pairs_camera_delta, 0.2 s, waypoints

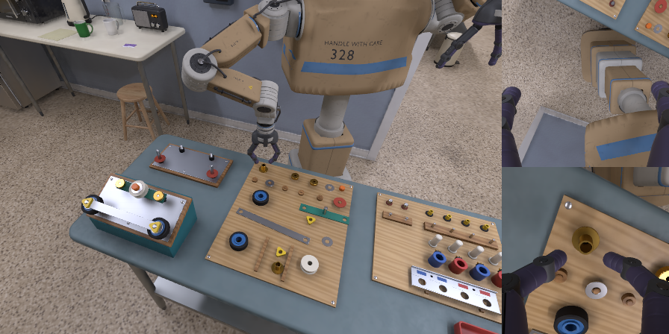R 49 -25 1026, 0 70 71, 100 -2 2, 36, tips 0 -27 146, 0 26 146. L 573 -279 717, 0 70 71, -99 8 -8, 126, tips 0 75 146, 0 -74 147. Base. Camera 1653, 0 -70 -71

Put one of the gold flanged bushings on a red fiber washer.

R: position x=-1 y=+8 z=+10 grip=+1 thumb thumb_x=+0 thumb_y=+0 thumb_z=+0 index index_x=+0 index_y=+1 index_z=+0 | L: position x=+0 y=+0 z=+0 rotation rx=-0.1 ry=+0.0 rz=+0.0 | base forward=+0 left=+0 turn_left=+0.0
